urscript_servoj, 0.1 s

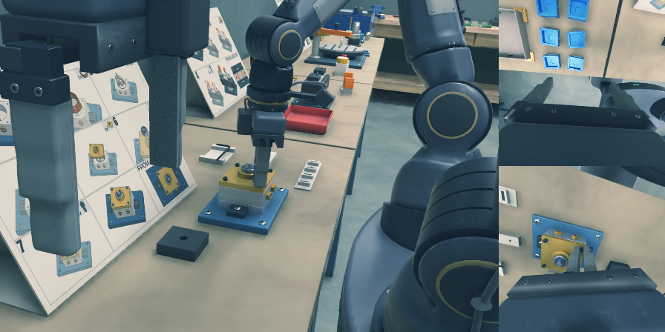R joints 7 21 30 125 -38 51 -150, 342 -133 78, 2 1 -100, -34 94 0, 7. L joints -9 -11 -19 97 -23 90 -11, 303 385 283, 0 0 -100, 0 -100 0, 110. Torso joints 530. Base. Camera 167 624 402, 23 -90 -36, -96 -27 7
servoj([0.1223, 0.3603, 0.5298, 2.1811, -0.6694, 0.8867, -2.6112]) # right
rq_move(238) # right
servoj([-0.1519, -0.1929, -0.3400, 1.6943, -0.4080, 1.5633, -0.1947]) # left
rq_move(0) # left
set_torso([0.530])
set_base([0.000, 0.000, 0.0000])

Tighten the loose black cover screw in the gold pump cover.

servoj([0.0369, 0.3479, 0.4347, 2.1824, -0.6433, 0.8724, -2.1450]) # right
rq_move(255) # right
set_base([0.000, 0.000, -0.0004])
